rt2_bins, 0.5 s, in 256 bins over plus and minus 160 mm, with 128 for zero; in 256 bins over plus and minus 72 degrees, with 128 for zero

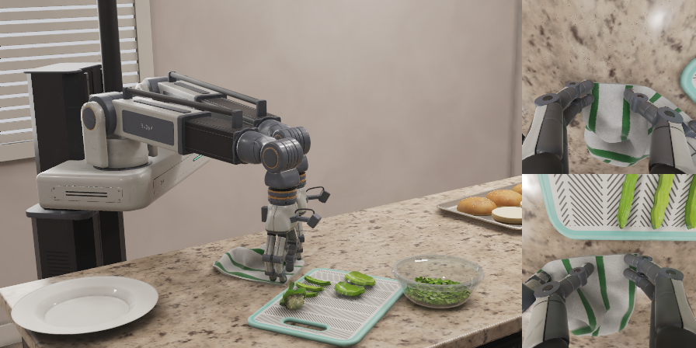R 529 -459 932, -1 -1 -100, -20 -98 1, 41, tips 0 -30 145, 12 29 146, -12 28 146. L 526 -329 933, 1 1 -100, 38 -92 0, 42, tips 0 30 146, 12 -30 147, -12 -30 147. Camera 857 -1912 1503, -24 94 -24, 97 24 -3

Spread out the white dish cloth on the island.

0 128 129 128 128 128 128 170 128 128 128 128 128 128 128 128 128 125 135 128 128 128 128 171 128 128 128 128 128 127 128 128 128
